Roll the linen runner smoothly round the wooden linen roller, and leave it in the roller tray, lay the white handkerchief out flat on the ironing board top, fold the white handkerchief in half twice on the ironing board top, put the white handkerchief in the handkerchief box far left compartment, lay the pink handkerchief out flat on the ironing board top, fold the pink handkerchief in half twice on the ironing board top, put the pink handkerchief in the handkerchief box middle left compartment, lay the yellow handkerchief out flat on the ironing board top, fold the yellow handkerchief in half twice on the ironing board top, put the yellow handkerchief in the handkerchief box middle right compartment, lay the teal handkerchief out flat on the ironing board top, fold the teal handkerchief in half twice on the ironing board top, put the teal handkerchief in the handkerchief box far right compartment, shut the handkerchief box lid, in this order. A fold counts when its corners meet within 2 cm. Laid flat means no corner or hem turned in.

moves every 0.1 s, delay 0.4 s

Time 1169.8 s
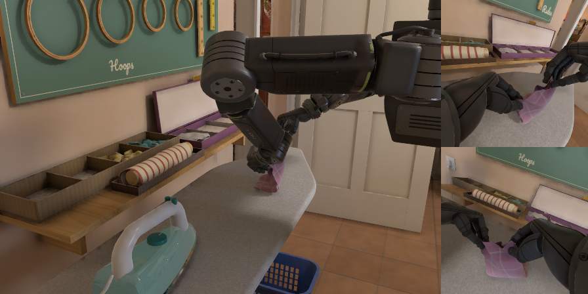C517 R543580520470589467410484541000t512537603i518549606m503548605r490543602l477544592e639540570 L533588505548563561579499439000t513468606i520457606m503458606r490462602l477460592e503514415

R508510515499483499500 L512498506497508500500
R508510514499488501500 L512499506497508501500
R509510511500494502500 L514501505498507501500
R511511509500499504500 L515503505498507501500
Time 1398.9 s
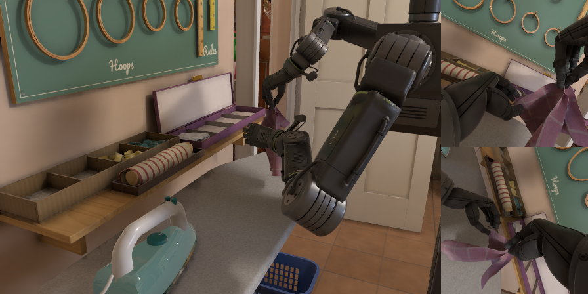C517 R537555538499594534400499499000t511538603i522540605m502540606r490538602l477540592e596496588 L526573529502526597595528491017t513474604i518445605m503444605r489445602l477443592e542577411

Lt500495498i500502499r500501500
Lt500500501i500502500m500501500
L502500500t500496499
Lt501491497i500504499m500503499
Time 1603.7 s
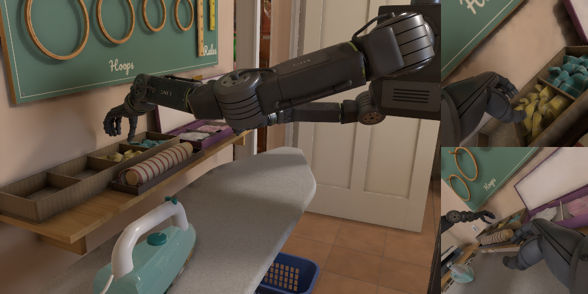C517 R516577553465518408407500536034t513517604i517562605m504564605r490562602l477563591e627566574 L429571509480596518580526445035t513485605i518437606m503437605r489437602l477435592e509531435

R501501499i500501500 L501503499500499500500
hold
hold
L501508501500500499500
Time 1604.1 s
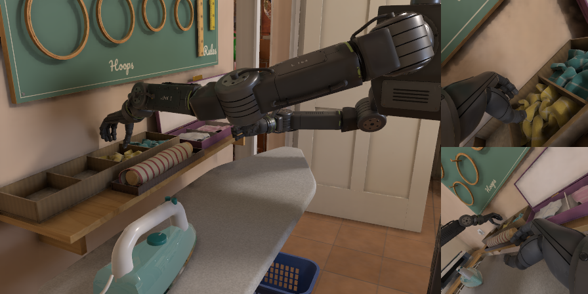C517 R515579549465509407407500536026t513521604i517559605m504561605r490561602l477563591e625570568 L425575511477596516580528447035t513485605i518437606m503437605r489437602l477435592e510532443

L501515503499500498500
L500522504
L499524505498500498500
L499519503
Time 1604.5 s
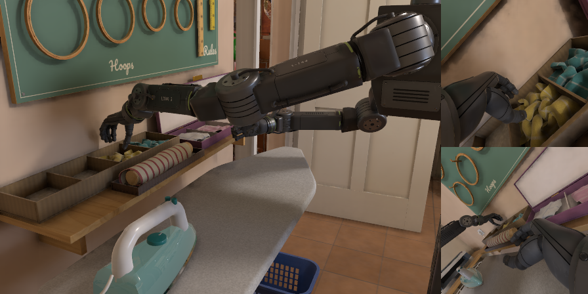C517 R515579549464508407407500536030t513519604i517560605m504561605r490561602l477563591e625570568 L425576511477596515580528447035t513485605i518437606m503437605r489437602l477435592e510532443

hold
hold
hold
hold
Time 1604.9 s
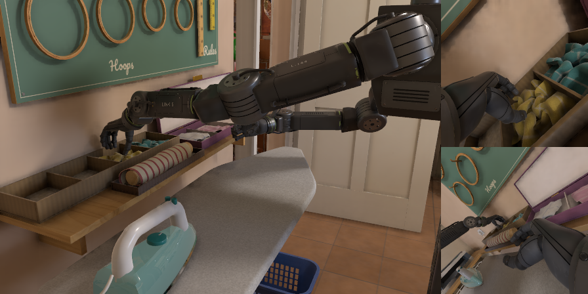C517 R515579549464508407407500536030t513518604i517560605m504561605r490561602l477563591e625570568 L425582512479597514581525447035t513485605i518437606m503437605r489437602l477435592e511533448

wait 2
L502500499
hold
L502500498
hold
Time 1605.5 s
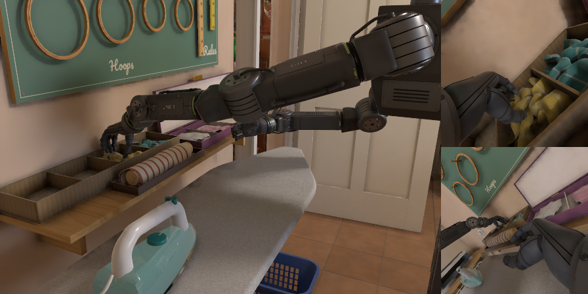C517 R515579549464508407407500536030t513518604i517560605m504561605r490561602l477563591e625570568 L425584513479597514581525447035t513485605i518437606m503437605r489437602l477435592e512533452

hold
hold
hold
L502502500
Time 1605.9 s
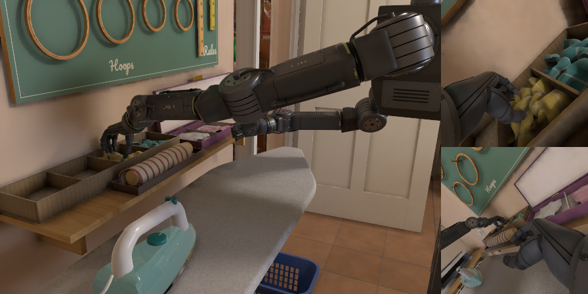C517 R515579549464508407407500536030t513518604i517560605m504561605r490561602l477563591e625570568 L425584512479597513581525447035t513485605i518437606m503437605r489437602l477435592e512533452

L502505500
L502507499500501499500
L502509499
L501509498
L501509498
L501509498
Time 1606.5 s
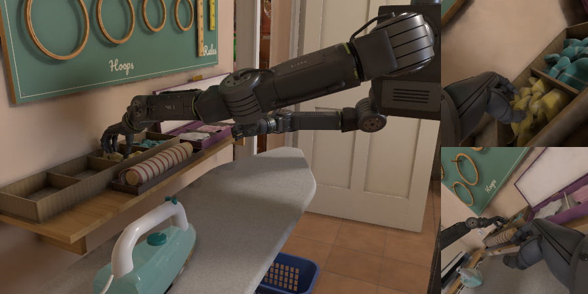C517 R515579549464508407407500536030t513518604i517560605m504561605r490561602l477563591e625570568 L425584512479597514581525447035t513485605i518437606m503437605r489437602l477435592e512533451

L502508499
L501506498
hold
hold
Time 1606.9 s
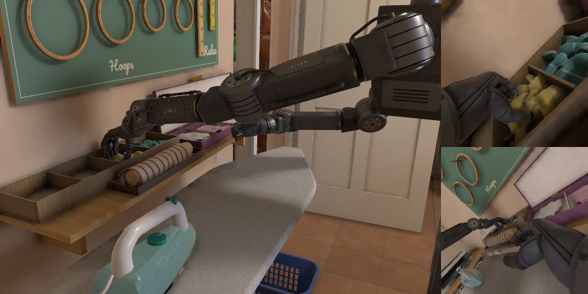C517 R515579549464508407407500536030t513518604i517560605m504561605r490561602l477563591e625570568 L425587512480597514581524446035t513485605i518437606m503437605r489437602l477435592e513533454

hold
hold
Lt500497500i500504500m500503500r500503500l500501500
L501501500t500492500i500509500m500508500r500508500l500506500
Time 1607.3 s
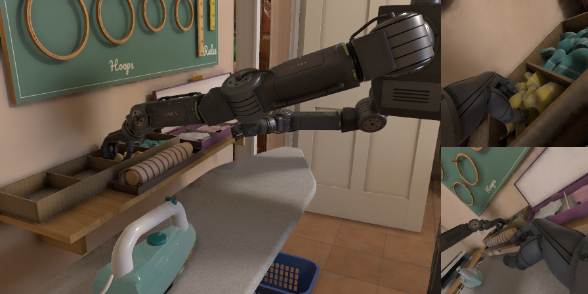C517 R515579549464508407407500536030t513518604i517560605m504561605r490561602l477563591e625570568 L425589512480597514581524446035t513484605i518437606m503437605r489437602l477435592e514534455

Lt500489500i500506500m500511500r500511500l500510500
Lt500495500i500507500m500506500r500505500l500503500
Lt500495500i500507500m500506500r500505500l500505500
Lt500495500i500507500m500506500r500505500l500506500
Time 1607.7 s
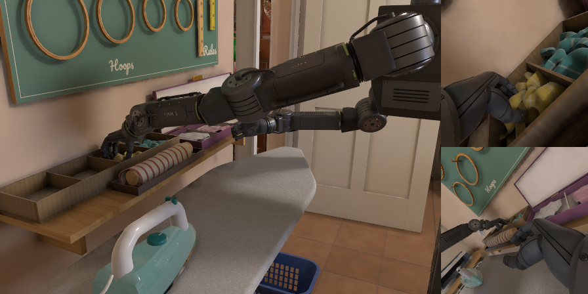C517 R515579549464508407407500536030t513518604i517560605m504561605r490561602l477563591e625570568 L425589512480597514581524446032t513483605i518439606m503438605r489438602l477435592e514534456

Li500507500l500506500
Lt500494499i500507499m500506499r500505500l500506499
Lt500494499i500507499m500506499r500505500l500506500
Lt500495500i500507499m500505500r500505500l500506500
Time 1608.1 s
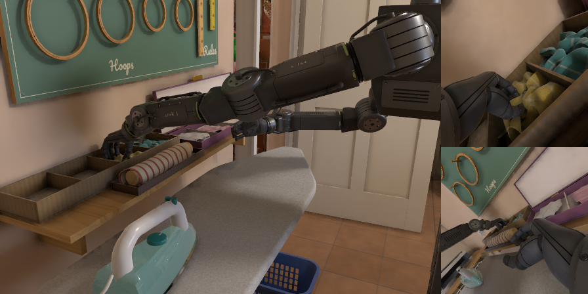C517 R515579549464508407407500536030t513518604i517560605m504561605r490561602l477563591e625570568 L425589512480597514581524446014t513475605i518448606m503448606r489447602l477443592e514533457

Lt500496500m500505500r500505500l500505500
Lt500495500i500506498m500505500r500505500l500506500
Lt500493499m500506499r500506500l500506500
Lt500490497i499506498m500503498l500505500
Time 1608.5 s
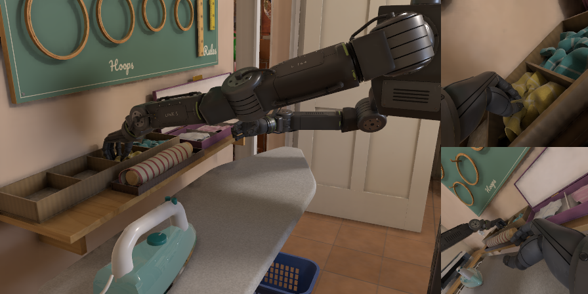C517 R515579549464508407407500536030t513518604i517560605m504561605r490561602l477563591e625570568 L425589512480597514581524446000t513469604i518456606m503455605r489453602l477451592e514533457

Lt502478491i498512495m501507496
Lt504469484i497518491m502509494
Lt504467483i497519491m502510495
Lm500511494
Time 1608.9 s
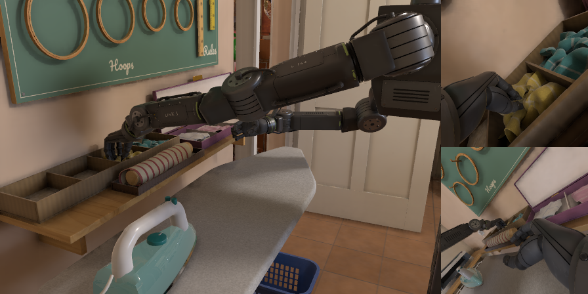C517 R515579549464508407407500536030t513518604i517560605m504561605r490561602l477563591e625570568 L425589512480597514581524446000t513469606i519457606m503458607r489460603l477458592e514533457

hold
Lt504467483
hold
hold
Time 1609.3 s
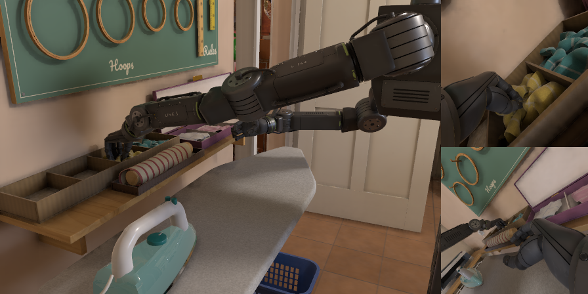C517 R515579549464508407407500536030t513518604i517560605m504561605r490561602l477563591e625570568 L425589512480597514581524446000t513468605i518458606m508457606r489461602l477460592e514533457

hold
hold
hold
L502494499500500501500
L502487499501500502500
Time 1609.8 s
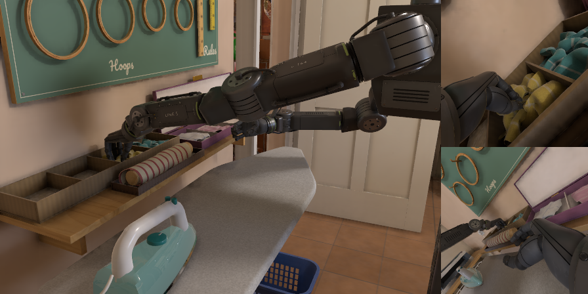C517 R515579549464508407407500536030t513518604i517560605m504561605r490561602l477563591e625570568 L425589512480597514581524446000t512468605i518459605m507458606r489461602l477460592e514533457

L503480499501500503500
L503476499502500503500
L504475499502500503500
L501499501500500500500
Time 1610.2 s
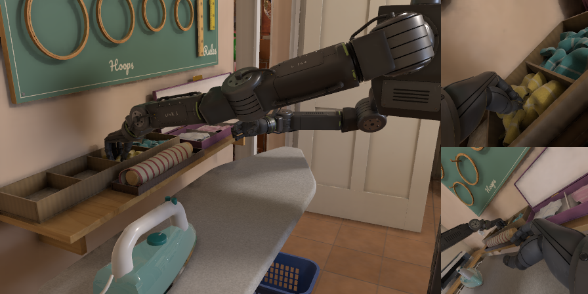C517 R515579549464508407407500536030t513518604i517560605m504561605r490561602l477563591e625570568 L425589512480597514581524446000t511468605i518459605m507457606r489461602l477460592e514533456

L501499500
hold
hold
hold
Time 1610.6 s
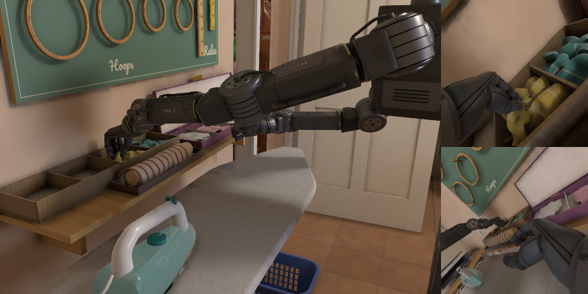C517 R515579549464508407407500536030t513518604i517560605m504561605r490561602l477563591e625570568 L425585512479597514580526446000t511468605i518459605m507457606r489461602l477460592e512534451

hold
hold
hold
hold
